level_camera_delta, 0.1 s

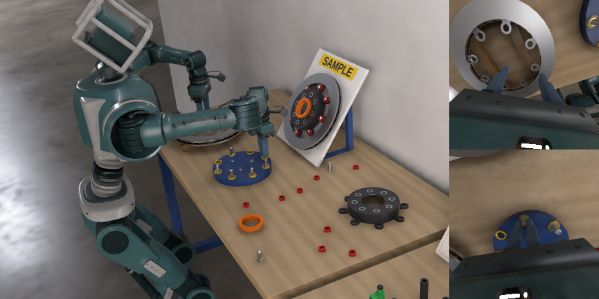R 19 918 1745, 0 100 0, 40 0 -92, 11. L -185 841 1962, 1 100 0, -26 0 -96, 62. Base. Camera 968, -6 45 89, 99 13 0

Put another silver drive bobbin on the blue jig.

R500501500500500500514 L500500500 B500500500
